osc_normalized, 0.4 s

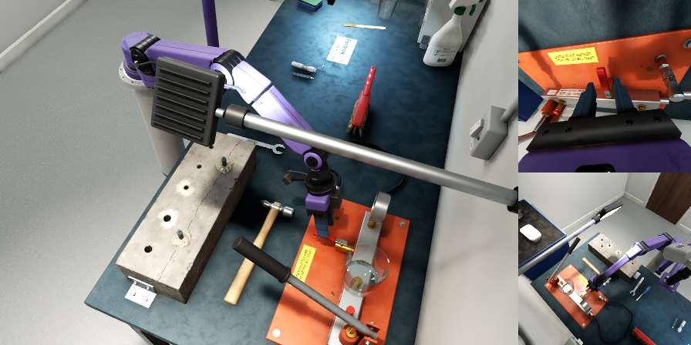R 271 668 87, 24 29 -93, -97 2 -25, 33. Camera 774 696 983, -54 -22 -81, -38 93 0

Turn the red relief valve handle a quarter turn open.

[-0.090, -0.225, 0.375, -0.018, -0.011, 0.034, -0.56]
